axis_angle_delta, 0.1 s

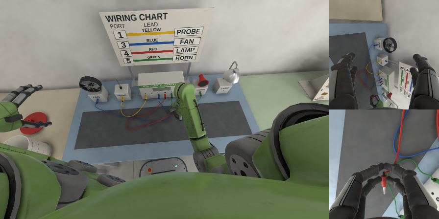R 400 -145 64, -1 0 -100, 94 34 -1, 0, tips 18 -6 146, 18 6 146, -18 11 146, -18 -13 146. L 397 439 348, 70 -11 -71, 69 -15 71, 126, tips 18 74 147, 18 -74 147, -18 -74 147, -18 74 147. Base. Head -9 63. Camera 95 -8 778, 45 -7 -89, -15 -99 0

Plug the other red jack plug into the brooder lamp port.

right position: 0.0 0.0 0.0; gripper: 0.0; thumb: 0.0 0.5 -0.2; index: 0.0 -0.7 -0.3; middle: 0.0 -0.9 -0.4; ring: 0.0 1.0 -0.4
left position: 0.0 0.0 0.0; rotation: -0.19 -0.98 0.01 0.1
base: 0.1 -0.9 0.3
